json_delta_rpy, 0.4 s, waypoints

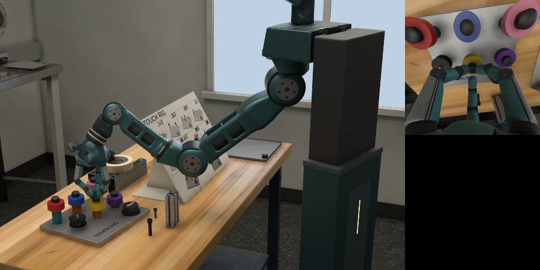R 469 391 100, 0 0 -100, -40 -92 0, 16, tips 0 -16 151, 14 8 151, -15 9 151. Base. Camera -833 1318 780, 65 -69 -31, -73 -68 -1

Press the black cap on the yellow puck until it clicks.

{"arm": {"position": {"x": 0.6, "y": -0.5, "z": -0.2}, "rotation": {"roll": -0.1, "pitch": 0.1, "yaw": 0.0}, "grip": 0.04, "thumb": {"thumb_x": 0.0, "thumb_y": 5.9, "thumb_z": 1.4}, "index": {"index_x": -4.9, "index_y": -2.1, "index_z": 1.7}, "middle": {"middle_x": 4.7, "middle_y": -2.0, "middle_z": 1.4}}}
